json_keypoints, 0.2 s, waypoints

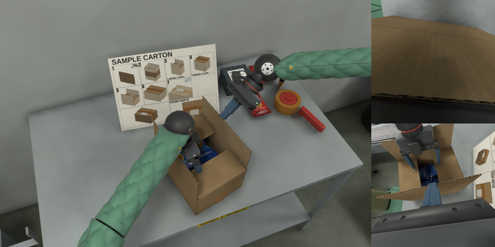R 767 -19 242, -10 70 -71, 99 14 0, 0. L 718 124 142, 3 -21 -98, 100 5 2, 110. Base. Camera 184 385 1110, 55 -25 -80, -39 -92 2
{"right": {"points": [778.8, -102.8, 326.6, 757.1, -20.2, 241.7, 776.9, -17.4, 241.8]}, "left": {"points": [714.8, 148.8, 259.1, 783.0, 127.2, 142.9, 653.2, 120.7, 140.6]}, "base": [0.0, 0.0, 0.000]}

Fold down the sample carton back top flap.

{"right": {"points": [777.0, -94.1, 325.1, 754.6, -11.6, 240.2, 775.7, -8.6, 240.2]}, "left": {"points": [715.0, 149.1, 258.7, 783.3, 127.8, 142.5, 653.4, 121.4, 140.1]}}
